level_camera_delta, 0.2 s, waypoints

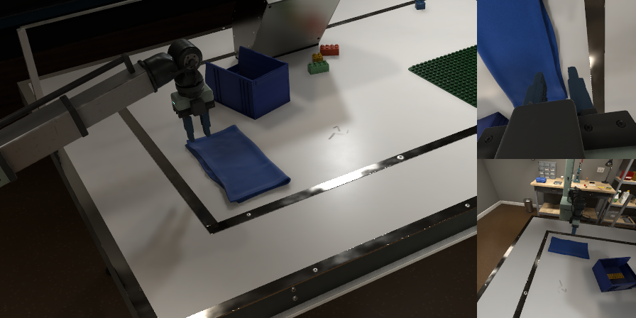R -178 880 1485, 3 100 4, -92 4 -39, 32. Camera 993, -5 54 84, 100 9 0

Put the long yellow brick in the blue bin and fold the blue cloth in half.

R521506450500468498500
